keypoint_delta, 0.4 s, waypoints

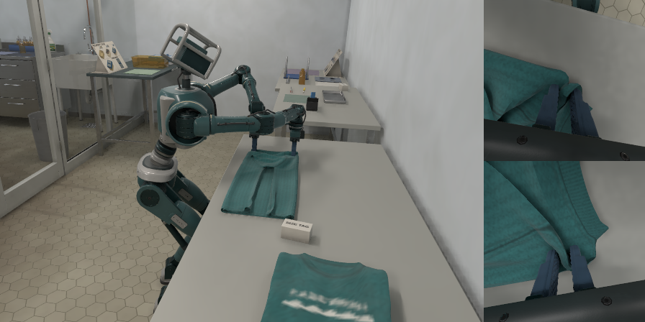R 273 652 1766, -1 100 -5, 14 5 99, 17. L 82 652 1800, 0 100 -5, 14 5 99, 17. Base. Camera 1468, 1 37 93, 100 -3 0

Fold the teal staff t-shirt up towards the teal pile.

R500504498501500505499500491 L499503497499500494501501508 B500500500
